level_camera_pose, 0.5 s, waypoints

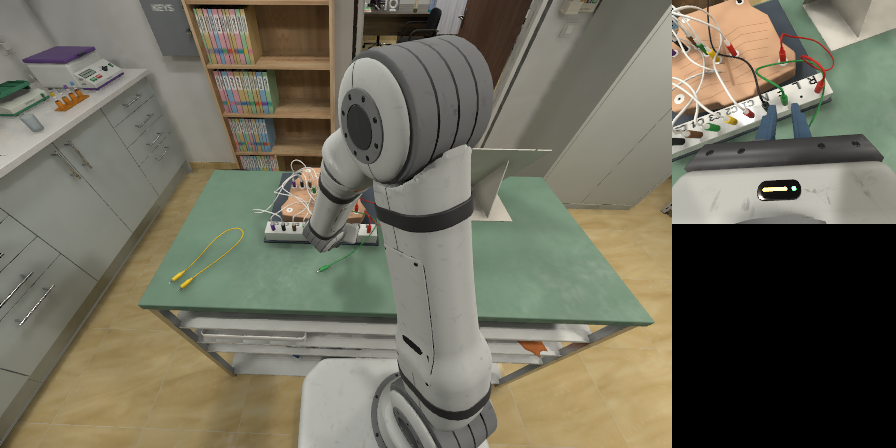R 24 588 511, 23 71 67, 95 0 -33, 20. Base. Head 0 48. Camera 690, 0 74 67, 100 0 0
R506647378523571567595500467020 B500500500 E500500

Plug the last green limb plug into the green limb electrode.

R504638375538578550585492449034
